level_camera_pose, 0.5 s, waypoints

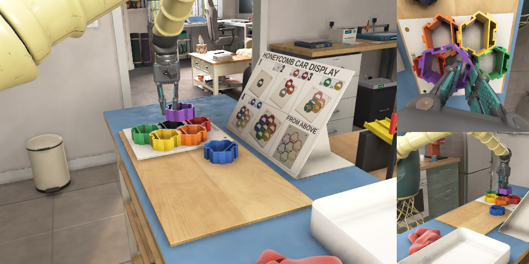R -109 336 1077, -1 100 -1, -100 -1 -2, 20. Base. Camera 451, -2 37 93, 100 4 0
R473584519499600499400499498020 B500500500

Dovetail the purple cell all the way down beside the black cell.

R469587538500600499406500467000
